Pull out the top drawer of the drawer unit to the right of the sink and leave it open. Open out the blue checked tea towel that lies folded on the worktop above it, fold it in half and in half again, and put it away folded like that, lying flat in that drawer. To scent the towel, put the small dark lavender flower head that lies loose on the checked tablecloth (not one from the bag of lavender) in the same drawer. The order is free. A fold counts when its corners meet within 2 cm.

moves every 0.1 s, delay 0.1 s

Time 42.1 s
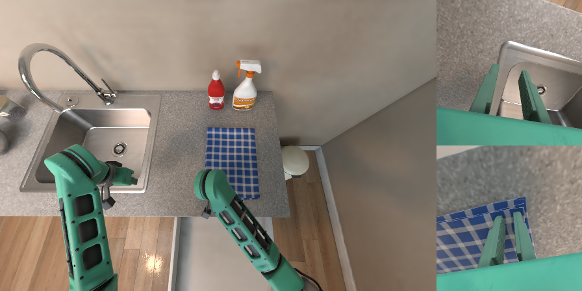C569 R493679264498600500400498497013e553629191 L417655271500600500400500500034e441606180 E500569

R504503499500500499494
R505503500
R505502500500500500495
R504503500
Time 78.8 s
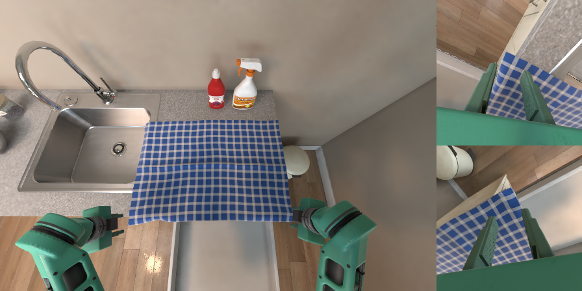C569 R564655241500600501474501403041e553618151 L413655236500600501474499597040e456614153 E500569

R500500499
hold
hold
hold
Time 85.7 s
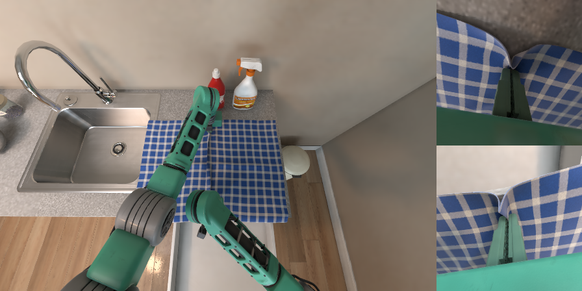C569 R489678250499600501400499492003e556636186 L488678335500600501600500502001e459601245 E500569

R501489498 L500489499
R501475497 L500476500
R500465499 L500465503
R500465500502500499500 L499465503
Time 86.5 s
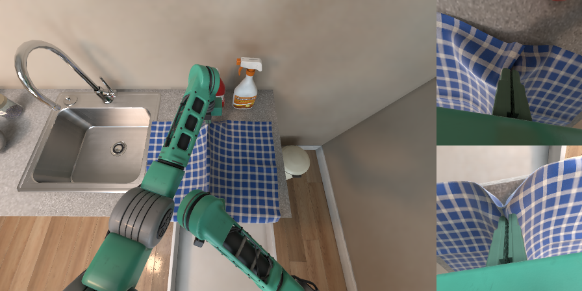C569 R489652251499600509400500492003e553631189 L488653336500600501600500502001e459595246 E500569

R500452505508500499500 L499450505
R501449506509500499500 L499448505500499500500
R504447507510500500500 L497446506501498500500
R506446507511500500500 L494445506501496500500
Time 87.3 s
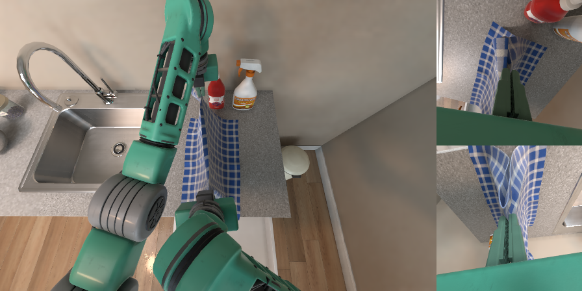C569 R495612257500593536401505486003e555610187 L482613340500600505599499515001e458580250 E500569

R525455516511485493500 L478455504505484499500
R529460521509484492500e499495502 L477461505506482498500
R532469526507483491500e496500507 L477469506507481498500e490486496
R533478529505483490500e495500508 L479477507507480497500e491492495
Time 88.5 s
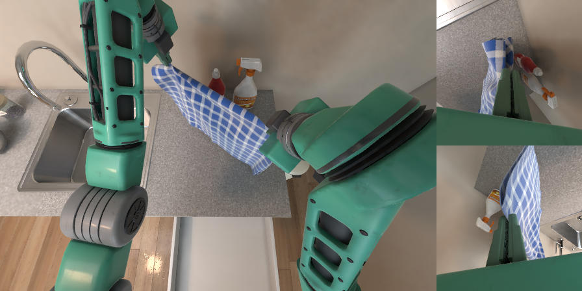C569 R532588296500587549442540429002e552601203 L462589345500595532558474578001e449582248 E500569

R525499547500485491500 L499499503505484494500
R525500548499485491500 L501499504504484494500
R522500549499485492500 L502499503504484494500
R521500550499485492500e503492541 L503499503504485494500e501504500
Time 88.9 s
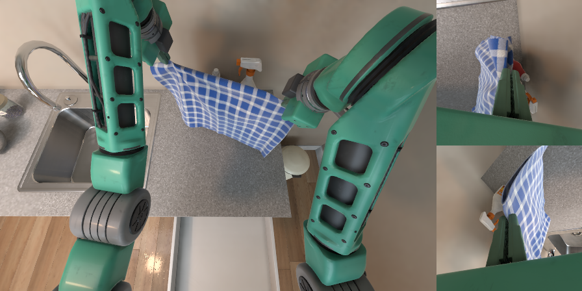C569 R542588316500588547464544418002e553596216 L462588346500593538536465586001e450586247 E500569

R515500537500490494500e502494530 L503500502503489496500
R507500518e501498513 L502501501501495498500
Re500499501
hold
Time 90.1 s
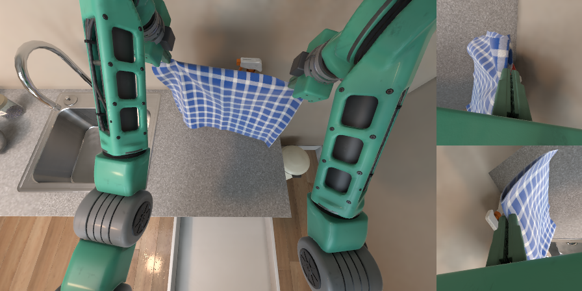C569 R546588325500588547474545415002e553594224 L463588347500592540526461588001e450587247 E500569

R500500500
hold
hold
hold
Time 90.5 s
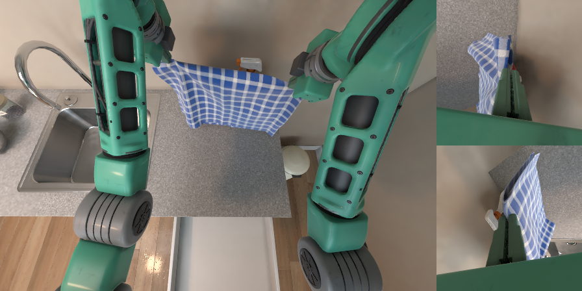C569 R546588325500588547474545415002e553594224 L463588347500592540526461588001e450587247 E500569

hold
hold
hold
hold
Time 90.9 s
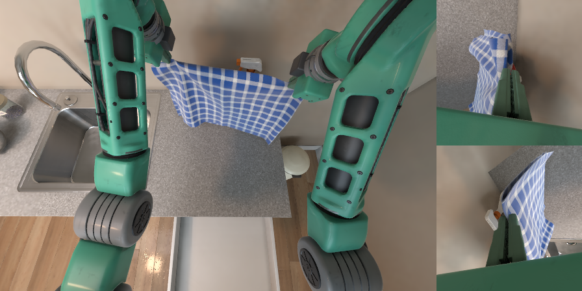C569 R546588325500588547474545415002e553594224 L463588347500592540526461588001e450587246 E500569

hold
hold
hold
hold
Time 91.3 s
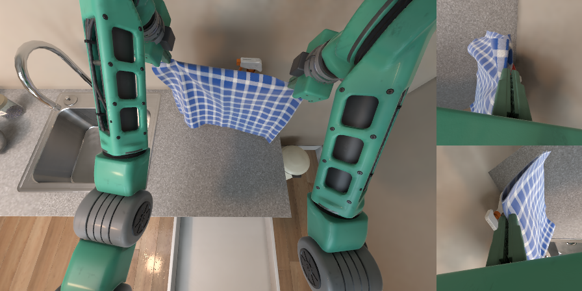C569 R546588325500588547474545415002e553594224 L463588347500592540526461588001e450587246 E500569

hold
hold
hold
hold
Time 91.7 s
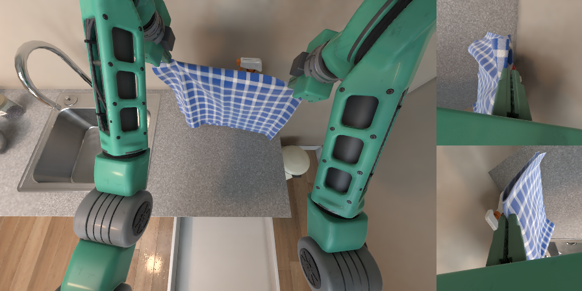C569 R546588325500588547474545415002e553594224 L463588347500592540526461588001e450587246 E500569

hold
hold
hold
hold
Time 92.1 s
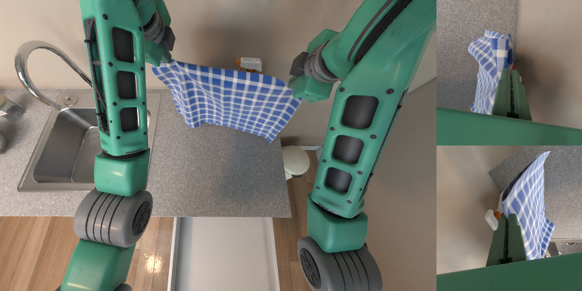C569 R546588325500588547474545415002e553594224 L463588347500592540526461588001e450587246 E500569

hold
hold
hold
hold
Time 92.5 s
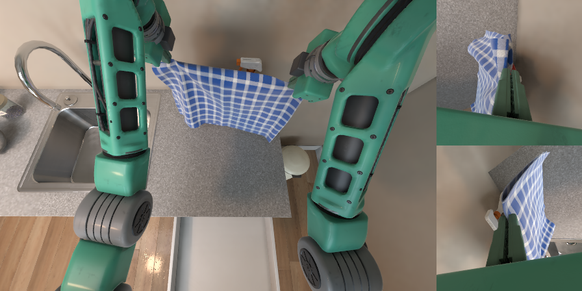C569 R546588325500588547474545415002e553594224 L463588347500592540526461588001e450587246 E500569

hold
hold
hold
hold
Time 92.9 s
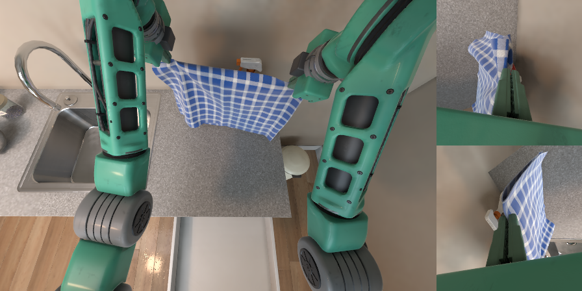C569 R546588325500588547474545415002e553594224 L463588347500592540526461588001e450587246 E500569

hold
hold
hold
hold
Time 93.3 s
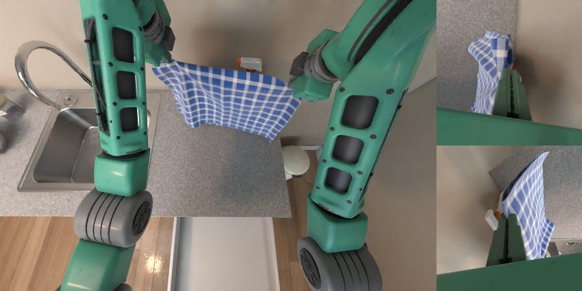C569 R546588325500588547474545415002e553594224 L463588347500592540526461588001e450587246 E500569

hold
hold
hold
R501510513 L502510514
R502521523 L503521524
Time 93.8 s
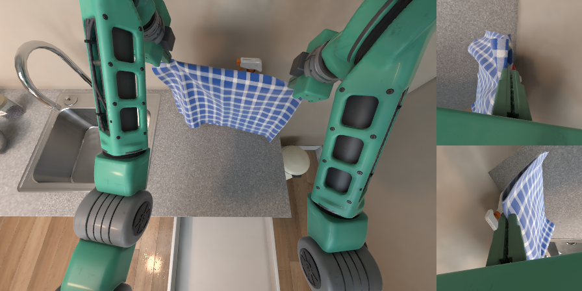C569 R546588325500588547474545415002e553594225 L463588347500592540526461588001e450586247 E500569

R501528516 L501528518
R497527498 L497527500
R493526481 L494527482
R492522474 L492522474
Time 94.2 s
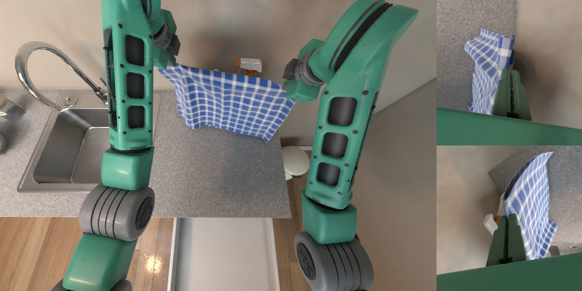C569 R545599329500588547474545415002e553601222 L463599351500592540526461588001e449593246 E500569

R493520472 L492520472499500500500
R492523472 L492523471
R492526471499500500500 L492526471
R492529469 L492529469
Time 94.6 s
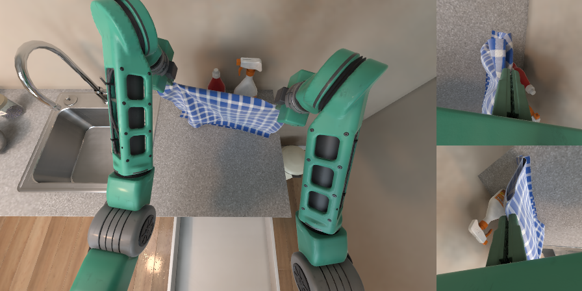C569 R542608318500588547474545415002e554608210 L460608340500592540526462588001e447604235 E500569

R492530469498500500500 L492530469498500500500
R491530469 L492531469
R492531471 L492531471
R492532470498500500500 L492532470499499500500
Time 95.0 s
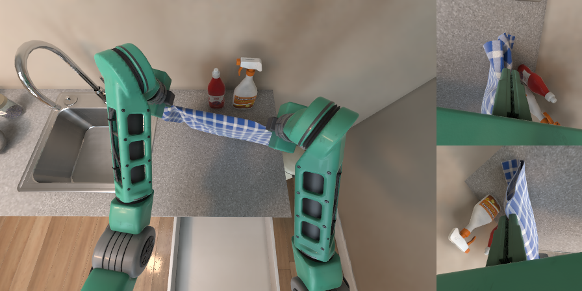C569 R539620305500589546474544414002e555615196 L456620327500592539526463589001e445614222 E500569

R492531470 L492531470
R491530470 L492531470498500500500
R492531470499500500500 L492531470
R492532470498500500500 L492532470
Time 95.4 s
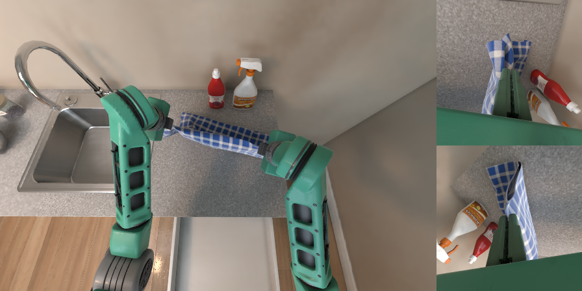C569 R535633293500590544474543413002e558620182 L453633315500593537526464590001e442622209 E500569

R492532470498500500500 L492532470499500500500
R491531470498500500500e513499467 L492531470498500500500
R492530470498500500500 L492530471
R492531470 L492531470498500500500
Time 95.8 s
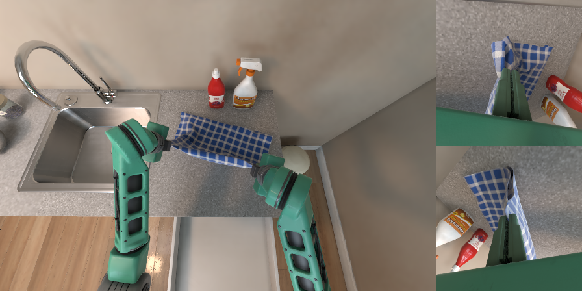C569 R532646281500591542474541412002e563620169 L450645303500593536526466590001e440627194 E500569

R492532470498500500500 L492532469
R492532470498500500500 L492531470498499500500
R492530470498500500500 L492531471
R492530470498500500500 L492530471498500500500
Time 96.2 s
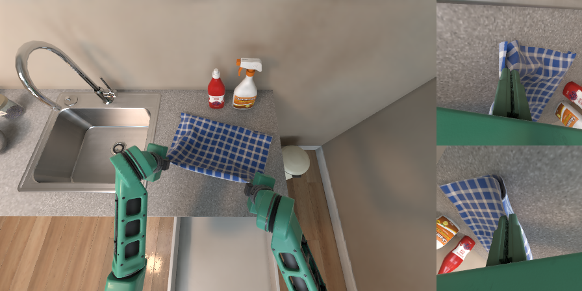C569 R529659269500592540474538412002e571620159 L447658291500594534526467591001e439629179 E500569

R492528471 L492528471
R492525474498499501500 L493524474
R493519477 L494520477499500500500
R494515480499500500500 L495515480
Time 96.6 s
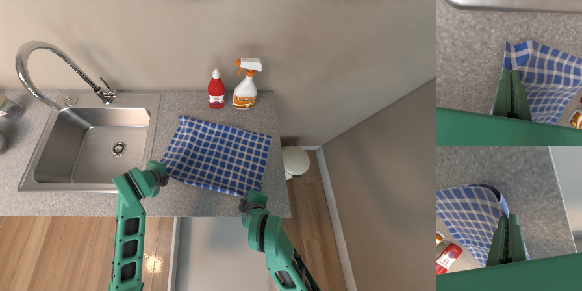C569 R526669257500593538474536410002e578618154 L444669279500595532526469591001e438629166 E500569

R495513481 L495512481
R495511482 L495511481
R497507487 L496508487
L498503495
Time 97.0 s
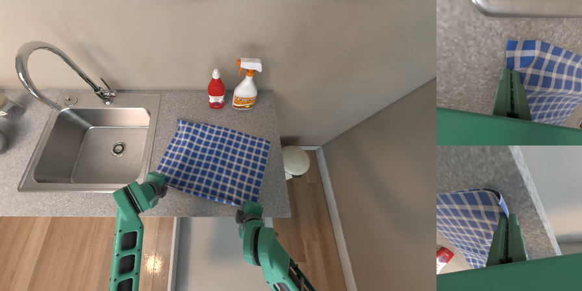C569 R524674250500593537474536410002e584616153 L442674272500595532526469592001e439627158 E500569

hold
hold
hold
hold
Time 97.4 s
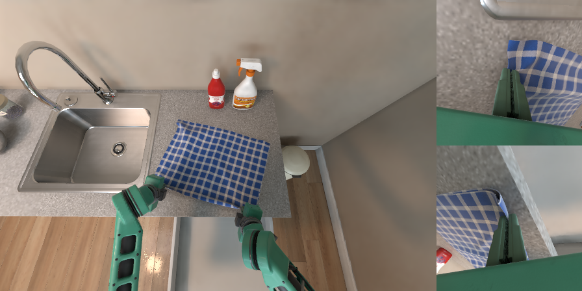C569 R524675249500593537474536410002e584616153 L441675271500595532526469592001e439627158 E500569

hold
L500499499500500500536
L500498498
L500498498
L500498498
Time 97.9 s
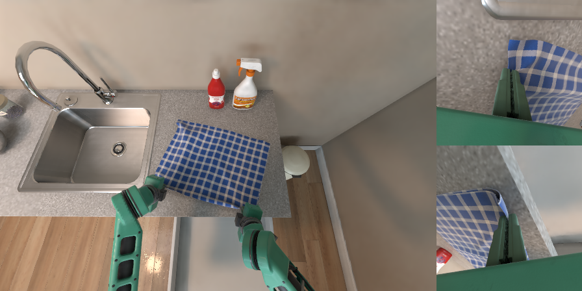C569 R524675249500593537474536410002e584616153 L441674271500595532526469592001e439627157 E500569

L499498498
L499498498
L499498497
L500498497
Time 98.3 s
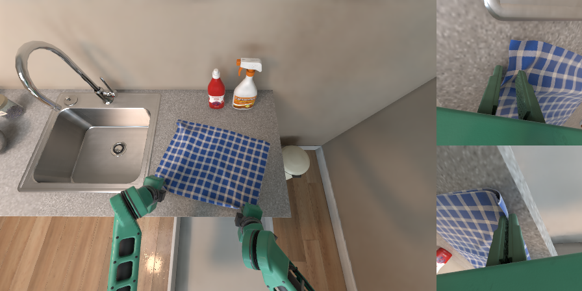C569 R524675249500593537474536410002e584616153 L441673270500595532526469592032e439626156 E500569

L499496494
L498493492
L496490491497500500500
L495489492492500500500
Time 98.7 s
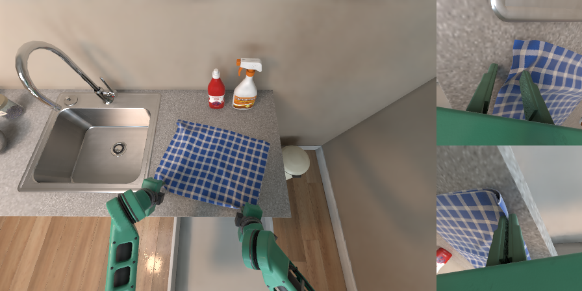C569 R524675249500593537474536410002e584616153 L440671267500595530526471592037e439625154 E500569

L493489500487500501500
L493491505484500501500
L493490508482500500500
L494490508482500500500
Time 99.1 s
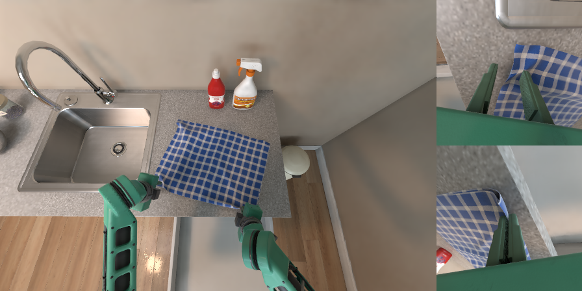C569 R524675249500593537474536410002e584616153 L438667268500599511526490596037e440627169 E500569

L496493506488500500500
hold
L500500499
hold
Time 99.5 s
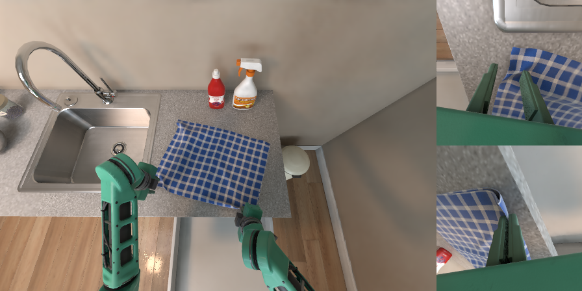C569 R524675249500593537474536410002e584616153 L437665269500600500526500597037e440625178 E500569

hold
hold
L502507504500500500494
L504514509
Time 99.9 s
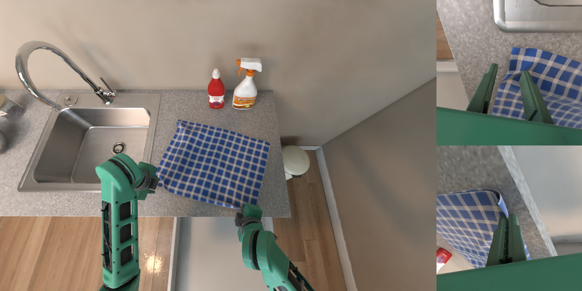C569 R524675249500593537474536410002e584616153 L437666270500600500526500596037e440626178 E500569

L505517511
L505516510501500500500
L504515508
L502513505
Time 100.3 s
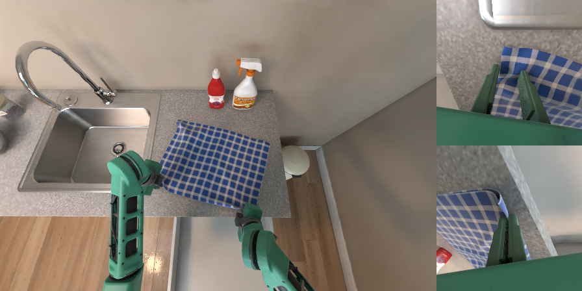C569 R524675249500593537474536410002e584616153 L439672274500600500526500596031e439628181 E500569

L501510503
L500509501
L500508500
L500508500
